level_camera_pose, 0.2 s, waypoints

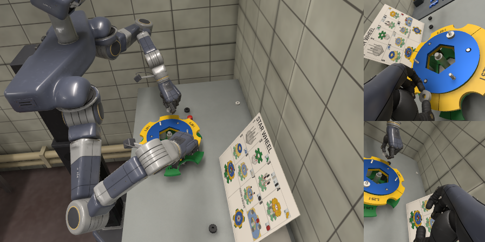R -48 661 532, 9 98 19, 42 -21 88, 22, tips 17 21 107, 17 72 108, 6 44 74, -10 40 66, -21 39 60. L -113 796 902, 0 100 1, -53 0 85, 9, tips 18 -30 107, 18 -63 109, 6 -45 63, -11 -43 56, -22 -42 51. Base. Camera 974, -5 69 72, 100 7 0
R488665383509598519542479588022t500500500i500500500m500500500r500500500l500500500 L472699476500600501447500585009t500500500i500500500m500500500r500500500l500500500 B500500500

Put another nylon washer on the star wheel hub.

Rm500500499l499500499 L465696467500600500461500592000t499496498i502509495m500501501
